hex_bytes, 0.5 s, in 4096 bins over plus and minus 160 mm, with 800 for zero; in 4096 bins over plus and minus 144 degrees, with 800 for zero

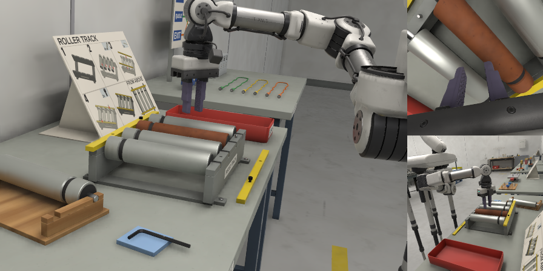R -5 238 1099, 1 100 1, -73 1 -69, 28. Base. Camera 377, 2 27 96, 100 -9 0

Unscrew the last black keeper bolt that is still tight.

4C5A167F97FF803B25BE1800800800
